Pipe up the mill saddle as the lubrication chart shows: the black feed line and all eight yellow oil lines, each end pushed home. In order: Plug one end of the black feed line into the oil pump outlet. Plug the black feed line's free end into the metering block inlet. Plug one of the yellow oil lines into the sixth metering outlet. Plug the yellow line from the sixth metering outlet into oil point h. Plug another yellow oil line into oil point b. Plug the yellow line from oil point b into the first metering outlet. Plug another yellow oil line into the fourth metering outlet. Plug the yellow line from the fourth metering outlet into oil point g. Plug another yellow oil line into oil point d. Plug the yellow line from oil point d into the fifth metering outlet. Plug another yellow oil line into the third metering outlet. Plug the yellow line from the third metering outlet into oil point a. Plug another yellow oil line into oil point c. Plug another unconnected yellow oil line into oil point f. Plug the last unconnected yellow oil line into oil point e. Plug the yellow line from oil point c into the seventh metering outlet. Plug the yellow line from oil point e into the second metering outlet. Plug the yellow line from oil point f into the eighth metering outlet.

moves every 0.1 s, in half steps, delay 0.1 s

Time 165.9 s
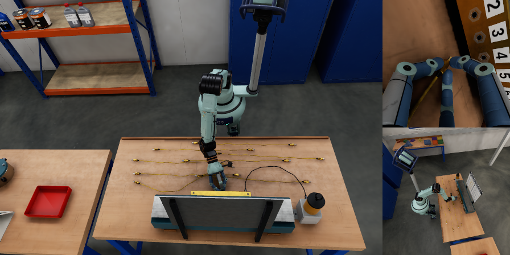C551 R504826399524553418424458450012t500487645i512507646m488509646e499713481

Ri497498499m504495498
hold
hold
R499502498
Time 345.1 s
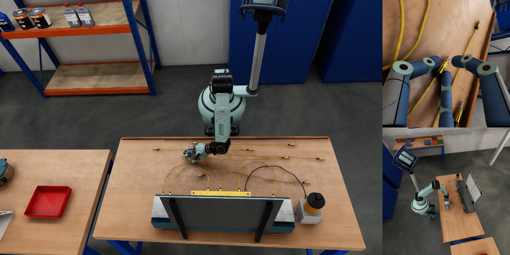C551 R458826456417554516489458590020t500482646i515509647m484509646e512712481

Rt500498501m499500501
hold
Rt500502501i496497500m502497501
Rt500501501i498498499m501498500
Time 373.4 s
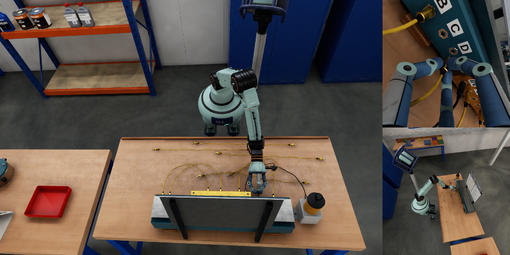C551 R550815389493542409412454486009t500486646i509504645m489507646e538712483

R502500493475492501500
R502502493481494501500
R502502493
R501500491m504497498
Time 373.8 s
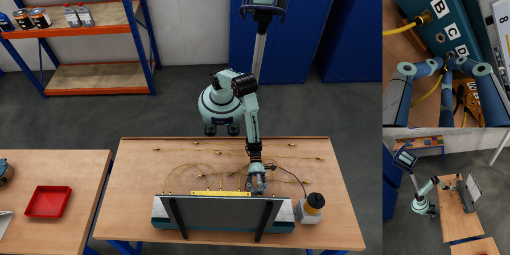C551 R551815388496531405413452488009t500486646i509504645m489507646e538716480

R499500492
hold
hold
hold
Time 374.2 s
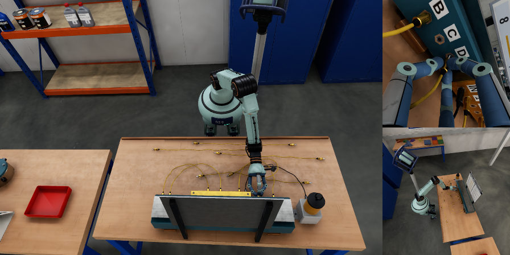C551 R550815386496530405413452488009t500486646i509504645m489508646e538717480

R501498497t500506497i495498498m507495496
R501498496i494498497m508494495
R500498494t500506497
R499500492t500507497i493498497m509493495
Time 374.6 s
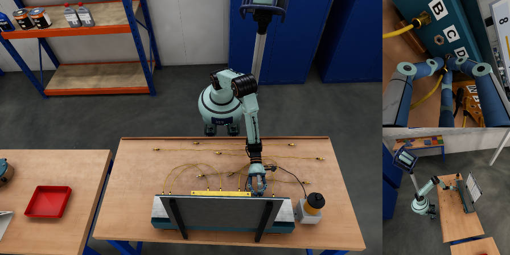C551 R551815386496530405413452488007t500487646i508504645m489507646e538717480

R498500490t500508496i492497496m510493494
R498500490t500509496m511492493
hold
Ri496499499m511491494
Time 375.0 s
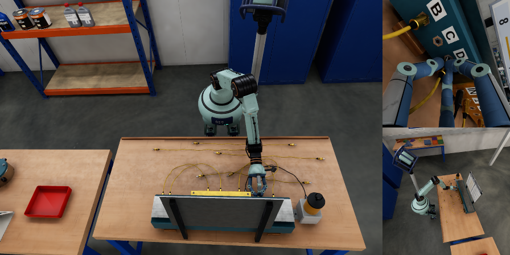C551 R550815385497530405413452488005t500487646i505502643m490508646e538717480

Rm510490494
hold
hold
R499500496
R497500499
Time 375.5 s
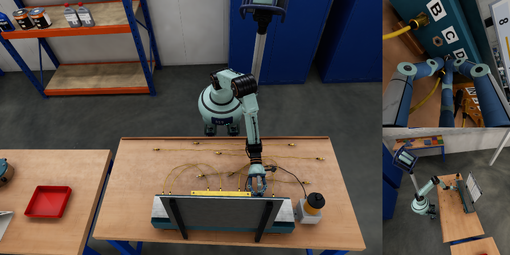C551 R550815385497531405413452488005t500487646i505502643m490508646e538717480

R496498499i497499498m510489493
R495498498
R496498495
R498498494i498500499m508489494
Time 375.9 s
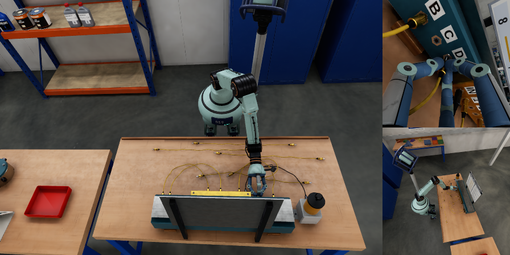C551 R550814385497530405413452488005t500487646i505502643m490508646e537717480

R498500494i497499499m509488493
hold
hold
hold
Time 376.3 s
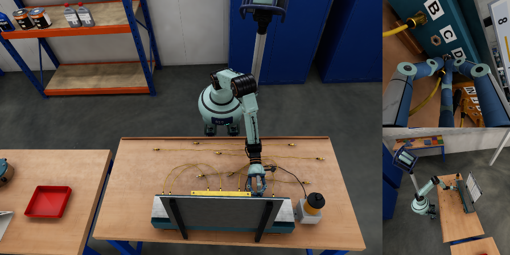C551 R550814385497531405413452488005t500487646i505502643m489507646e537717480

hold
R500500500
R499500503
R499498503t499508496i500501500m508490494
Rt499507496i503502501m506491495
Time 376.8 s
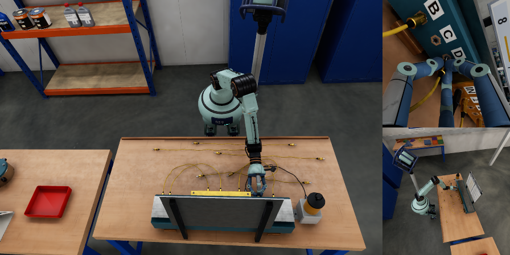C551 R550814385497530405413452488005t500487646i505502643m489507646e537716480

Rt499508496i503502502
Rt499508496m507490495
Rt500505498i499500499m504494497
hold
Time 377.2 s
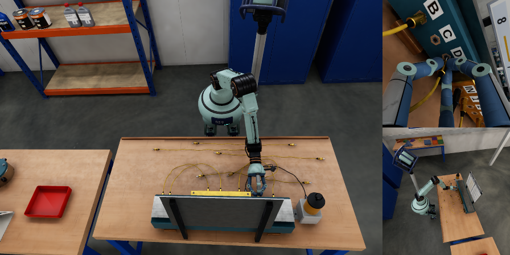C551 R550814386496530405413452488007t500487646i508504645m489507646e537716480

Ri498499499
R501498497
R501498496
R501500496
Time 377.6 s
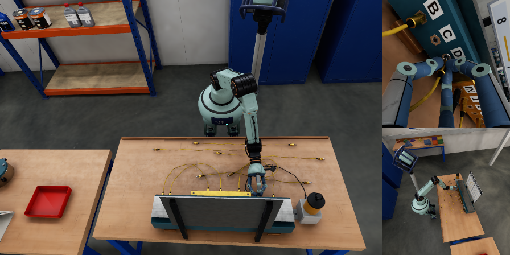C551 R550814385496530405413452488007t500486646i506504644m489507646e537716480

R501502496
R500502494
R499502492
Rm505494497
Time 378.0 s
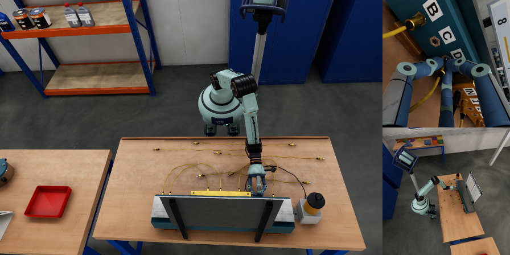C551 R550814384496530405413452488006t500486646i506503644m489507646e537717480

R498500494t500506497m506493496
Rt500507497i498499499m507492496
Rt500508496i496498498m508491495
Rt500509496i494497497m509490494
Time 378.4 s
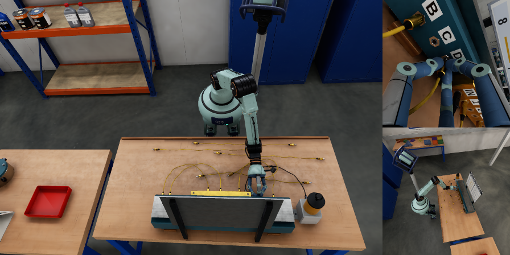C551 R550814384497530405413452488006t500487646i506503644m489507646e537717479

R501500496t500510495i494497496m510490493
R500502494
hold
R499500492
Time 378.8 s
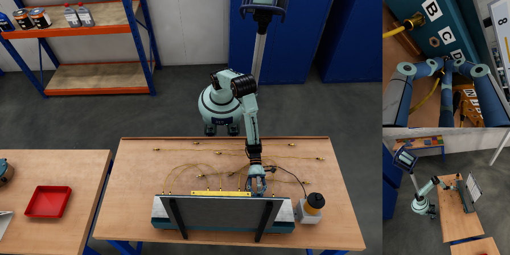C551 R550814384497531405413452488005t500487646i505503643m489507646e537717479

hold
Ri496497498
hold
hold
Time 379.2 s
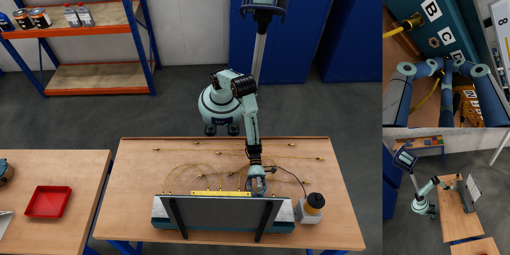C551 R550814383497530405413452488005t500487646i505503643m489507646e537717479

R499500498t500505498i498499499m505495498
R501502502t500501500i500500499m501500500
R502500506509502501500t500498500i502501500m498501500
R502500512519502499500t500497500i502501500
R503500520523502498500t500498499m498500499
R504504522523502498500
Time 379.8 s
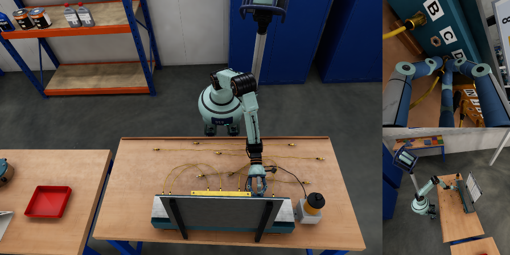C551 R550814385496537407413453486009t500484646i506503643m488509646e537714481

R503504514515502499500
R502500506506502500500t500501500
hold
Ri500500499
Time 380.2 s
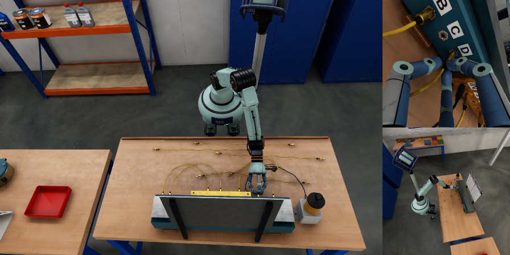C551 R550815388495546412412456482011t500484646i508504644m487509646e537711484

Rt500503501i502501503m502498501
R500502500i502501503
R501502502t500504501m503498501
Rt500501500m501499500
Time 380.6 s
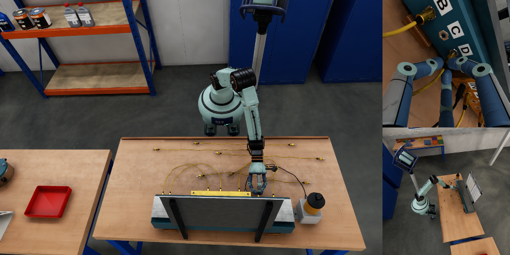C551 R550815388494547412412456482009t500487647i510505646m488507647e537711484

Rt500503498i495497497m504497497
Rt500503497i494497496m505497496
Rt500505498i492496497m506496497
hold
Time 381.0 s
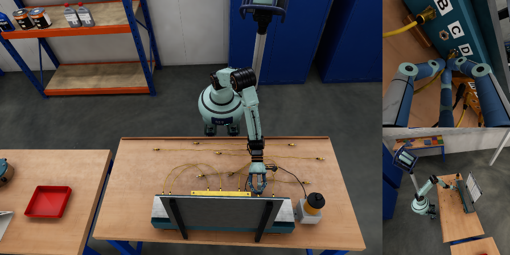C551 R550815388494547412412456482004t500490645i508504645m491505645e537711484

Rt500502500i495498499m504498499
R499500496t500503499i495497497m505498498
R497498492i494497496m505497497
R497498491t500504498i494497497
